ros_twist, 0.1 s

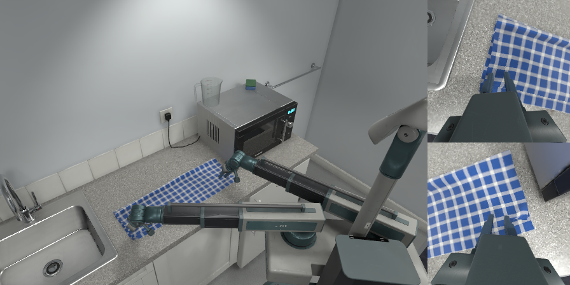R 449 526 946, 33 32 -89, 41 -89 -17, 24. L 65 906 945, 33 32 -89, 89 -42 18, 23. Camera -704 448 2107, 78 9 -62, 12 -99 0

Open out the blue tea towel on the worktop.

right_twist: {linear: {x: 0.002, y: 0.032, z: -0.022}, angular: {x: -0.45, y: -0.10, z: 0.77}}
right_gripper: {position: 0.024}
left_twist: {linear: {x: 0.023, y: 0.001, z: -0.025}, angular: {x: 0.12, y: 0.40, z: -0.77}}
left_gripper: {position: 0.023}
